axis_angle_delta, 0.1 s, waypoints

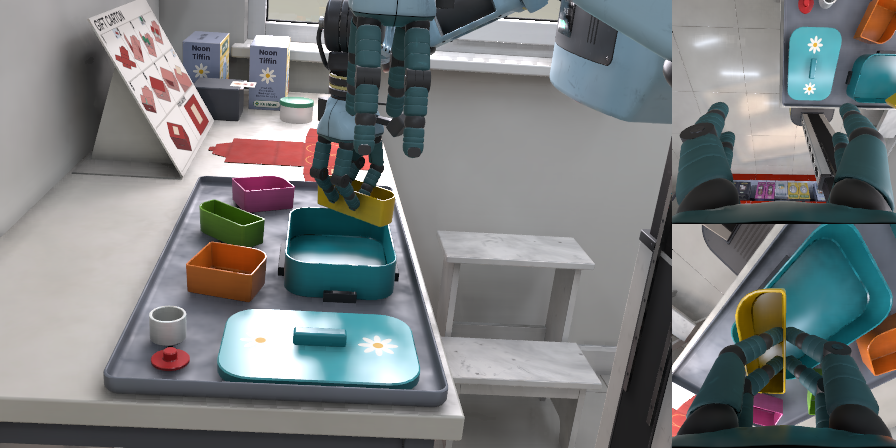R 377 -53 96, -3 -2 -100, 70 71 -3, 0, tips 19 -6 130, 19 7 131, -19 7 131, -19 -7 130. L 378 288 279, 0 0 -100, 0 -100 0, 112, tips 19 66 131, 19 -66 131, -19 -66 131, -19 66 131. Base. Camera 447 908 422, -6 -93 -36, -100 4 6

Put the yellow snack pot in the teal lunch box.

right position: -0.4 2.0 0.0; rotation: 0.03 -0.02 -1.00 14.7; thumb: 0.0 1.4 -0.7; index: 0.0 -2.2 -1.2; middle: 0.0 -2.2 -1.2; ring: 0.0 2.2 -1.2
left position: 0.0 0.0 0.0
base: 0.0 0.0 0.0
